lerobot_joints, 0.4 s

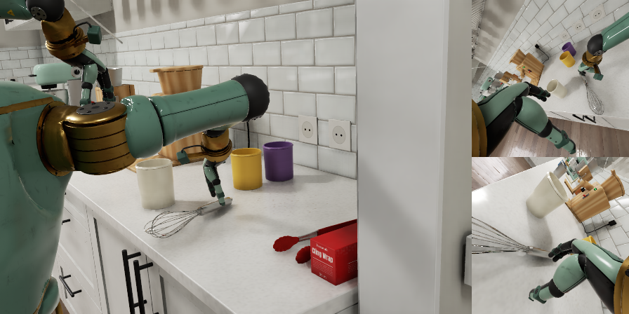R joints 102 48 62 87 -101 -40 20, 504 -216 58, 2 -14 -99, 90 42 -5, 66, tips 13 0 104, 18 78 105, 3 79 105. L joints 145 3 86 97 107 85 -88, 325 -53 290, 0 0 -100, -100 0 0, 81, tips 13 10 103, 18 -89 104, 3 -89 105. Torso joints 754. Camera -469 -483 385, 95 21 -23, 20 -98 -7
{"right_j1.pos": 101.7, "right_j2.pos": 47.8, "right_j3.pos": 62.0, "right_j4.pos": 87.5, "right_j5.pos": -101.0, "right_j6.pos": -39.9, "right_j7.pos": 20.1, "right_grip.pos": 82, "right_thumb_x.pos": 12.9, "right_thumb_y.pos": -0.1, "right_thumb_z.pos": 104.4, "right_index_x.pos": 17.6, "right_index_y.pos": 78.5, "right_index_z.pos": 105.4, "right_middle_x.pos": 3.4, "right_middle_y.pos": 78.7, "right_middle_z.pos": 105.1, "left_j1.pos": 144.5, "left_j2.pos": 2.8, "left_j3.pos": 86.2, "left_j4.pos": 96.5, "left_j5.pos": 106.9, "left_j6.pos": 85.3, "left_j7.pos": -87.5, "left_grip.pos": 100, "left_thumb_x.pos": 12.7, "left_thumb_y.pos": 10.3, "left_thumb_z.pos": 103.3, "left_index_x.pos": 17.8, "left_index_y.pos": -89.0, "left_index_z.pos": 104.3, "left_middle_x.pos": 3.5, "left_middle_y.pos": -89.5, "left_middle_z.pos": 105.3, "t1.pos": 754.3}

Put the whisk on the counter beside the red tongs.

{"right_j1.pos": 100.8, "right_j2.pos": 49.5, "right_j3.pos": 63.8, "right_j4.pos": 93.4, "right_j5.pos": -106.8, "right_j6.pos": -33.1, "right_j7.pos": 1.5, "right_grip.pos": 83, "right_thumb_x.pos": 12.9, "right_thumb_y.pos": -0.3, "right_thumb_z.pos": 104.4, "right_index_x.pos": 17.8, "right_index_y.pos": 79.3, "right_index_z.pos": 105.3, "right_middle_x.pos": 3.3, "right_middle_y.pos": 78.8, "right_middle_z.pos": 105.1, "left_j1.pos": 144.5, "left_j2.pos": 2.8, "left_j3.pos": 86.1, "left_j4.pos": 96.6, "left_j5.pos": 106.9, "left_j6.pos": 85.2, "left_j7.pos": -87.5, "left_grip.pos": 100, "left_thumb_x.pos": 12.7, "left_thumb_y.pos": 10.3, "left_thumb_z.pos": 103.3, "left_index_x.pos": 17.8, "left_index_y.pos": -89.0, "left_index_z.pos": 104.3, "left_middle_x.pos": 3.5, "left_middle_y.pos": -89.5, "left_middle_z.pos": 105.3, "t1.pos": 754.7}
